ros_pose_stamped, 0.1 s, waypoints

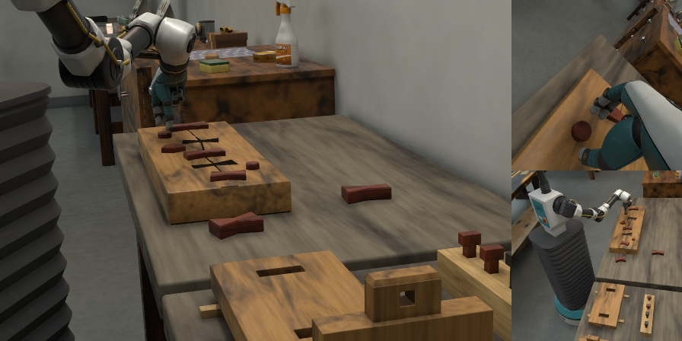R 665 -101 98, 2 -1 -100, 80 61 1, 48, tips 15 14 125, 24 77 126, 7 78 126, -11 43 59, -22 40 53. Base. Camera -1056 -876 443, 92 30 -24, 30 -95 -5
pose: {position: {x: 0.6651, y: -0.1006, z: 0.0977}, orientation: {x: 0.444, y: 0.896, z: 0.001, w: 0.013}}
gripper: {position: 0.0481}
thumb: {thumb_x: 0.0151, thumb_y: 0.0143, thumb_z: 0.1247}
index: {index_x: 0.0241, index_y: 0.0772, index_z: 0.1258}
middle: {middle_x: 0.0068, middle_y: 0.0776, middle_z: 0.1257}
ring: {ring_x: -0.0105, ring_y: 0.0425, ring_z: 0.0588}
little: {little_x: -0.0220, little_y: 0.0401, little_z: 0.0533}
base: {forward: 0.0000, left: 0.0000, turn_left: 0.000}

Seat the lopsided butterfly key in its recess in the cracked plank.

pose: {position: {x: 0.6435, y: -0.1634, z: 0.1227}, orientation: {x: 0.444, y: 0.896, z: 0.003, w: 0.007}}
gripper: {position: 0.0466}
thumb: {thumb_x: 0.0147, thumb_y: 0.0157, thumb_z: 0.1247}
middle: {middle_x: 0.0068, middle_y: 0.0776, middle_z: 0.1253}
ring: {ring_x: -0.0095, ring_y: 0.0399, ring_z: 0.0633}
little: {little_x: -0.0212, little_y: 0.0391, little_z: 0.0575}
base: {forward: 0.0001, left: 0.0000, turn_left: 0.001}
